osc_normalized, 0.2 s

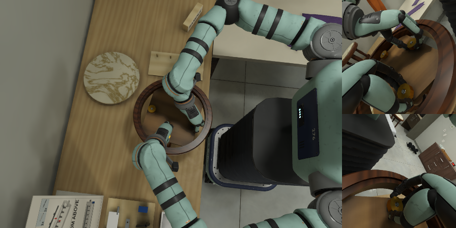R 412 -15 984, 0 0 -100, -62 78 0, 16, tips 9 26 103, 24 55 105, -1 53 104. L 503 48 986, 0 0 -100, 22 97 0, 21, tips 12 -21 104, 20 -56 106, 5 -54 105. Base. Camera 484 191 1841, 1 -25 -97, -99 -11 2

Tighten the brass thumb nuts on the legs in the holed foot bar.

[-0.002, 0.003, 0.004, -0.004, 0.001, -0.243, 0.97, 0.002, -0.014, 0.015, -0.002, 0.009, 0.006, 0.001, 0.010, 0.008, 0.000, 0.000, 0.000, 0.000, 0.000, 0.000, 0.85, 0.000, 0.006, 0.007, 0.000, 0.000, 0.000, 0.000, 0.002, 0.005, 0.000, 0.000, 0.000]
